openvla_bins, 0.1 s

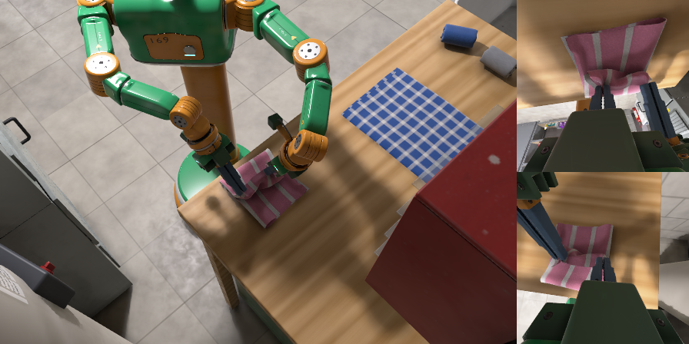R -43 38 1072, 45 69 56, -71 66 -24, 2. L 29 -7 1096, -31 19 93, -75 55 -36, 3. Camera 1906, -3 -48 -87

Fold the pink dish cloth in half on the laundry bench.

130 129 127 126 128 126 8 129 128 128 128 127 126 0
